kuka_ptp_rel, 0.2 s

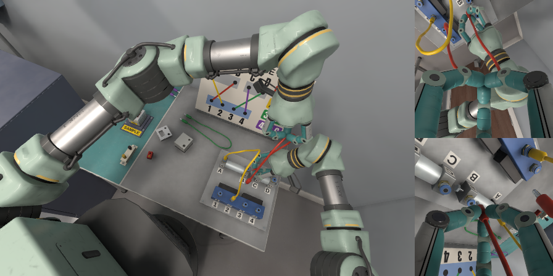R joints 83 24 -84 63 -104 106 61, 565 -100 124, -25 38 -89, -49 74 46, 9, tips 0 -13 146, 10 5 146, -11 6 146. L joints 105 2 -72 62 -120 114 45, 567 -91 369, 11 -32 -94, 95 32 0, 1, tips 0 8 134, 8 -2 133, -9 -5 134. Torso joints 381. Base. Camera 244 -64 765, 40 25 -88, 66 -75 9

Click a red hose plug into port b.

R: PTP_REL {A1 0.27, A2 -2.09, A3 -1.08, A4 -0.29, A5 -2.01, A6 -1.07, A7 2.32}
R: GRIP(0.0)
L: PTP_REL {A1 -1.58, A2 1.50, A3 -0.09, A4 2.38, A5 -0.37, A6 -0.94, A7 0.89}
L: GRIP(0.0)
